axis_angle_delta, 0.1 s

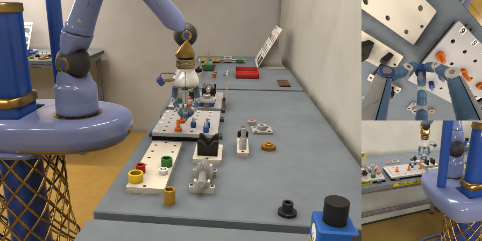R 420 25 90, 0 -1 -100, -12 99 -1, 14, tips 0 -16 146, 11 7 146, -13 7 146. Base. Camera 578 -1182 446, -14 94 -30, 99 14 -1

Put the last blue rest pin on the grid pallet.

position: 1.1 2.5 -0.1; rotation: 0.17 0.00 -0.98 4.1; gripper: 0.0; thumb: 0.0 1.5 -0.8; index: -2.0 -1.1 -1.3; middle: 1.7 -1.2 -1.2
base: 0.0 0.0 0.0
